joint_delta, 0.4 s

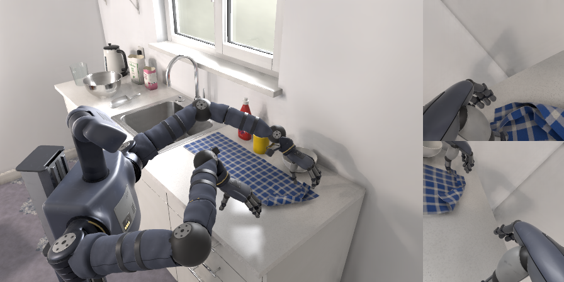R joints 109 9 -89 103 -107 92 -86, 481 71 1027, 0 0 -100, 100 0 0, 96, tips 15 -12 123, 21 106 124, 4 106 125, -13 107 122, -28 104 102. L joints -63 141 41 64 -29 30 142, 727 298 967, 17 -9 -98, -85 49 -19, 58, tips 15 -11 125, 21 -84 125, 4 -84 125, -12 -84 122, -28 -86 109. Torso joints 608. Camera 498 -744 1789, -11 85 -52, 99 11 -3

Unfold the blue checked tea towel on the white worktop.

L490514480479506466531501t500501500i500500500m500500500r500500500l500500500
